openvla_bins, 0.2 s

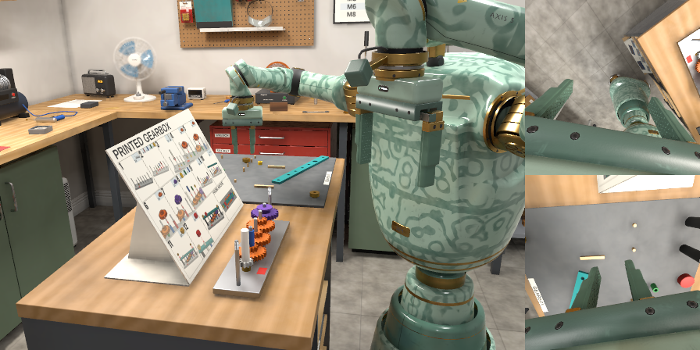R -54 -75 1374, 3 95 31, -100 1 5, 37. L 178 -13 650, 3 95 31, -47 -26 84, 110. Base. Camera 490, -3 -95 -31

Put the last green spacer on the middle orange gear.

110 116 160 127 135 130 85 128 128 128 128 128 128 255 128 128 128
